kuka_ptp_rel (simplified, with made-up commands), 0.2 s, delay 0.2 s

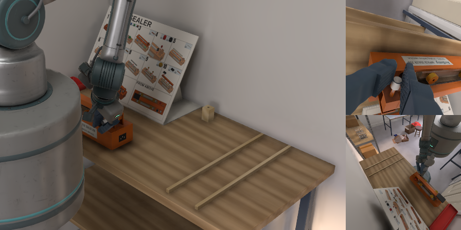R joints -13 65 135 142 45 -140, 369 187 88, 19 49 -85, -15 87 46, 12. Torso joints 404. Base. Camera -418 -1043 895, 58 67 -47, 77 -64 4

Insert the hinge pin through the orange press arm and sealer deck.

PTP_REL {A1 -0.04, A2 -0.08, A3 -0.59, A4 -0.40, A5 -0.51, A6 0.61}
GRIP(8.0)
